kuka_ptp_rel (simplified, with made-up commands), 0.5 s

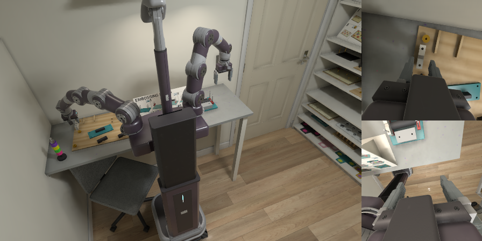R joints 59 10 1 116 0 52 -59, 231 -470 330, 0 0 -100, 0 -100 0, 94. L joints 45 72 12 42 26 40 -66, 536 575 75, 39 -2 -92, -5 -100 0, 40. Torso joints 903. Base. Camera -912 198 1094, 73 -23 -65, -34 -94 -5

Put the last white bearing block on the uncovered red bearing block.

L: PTP_REL {A1 -0.06, A2 0.38, A3 -0.35, A4 -0.40, A5 -0.21, A6 0.31, A7 0.32}
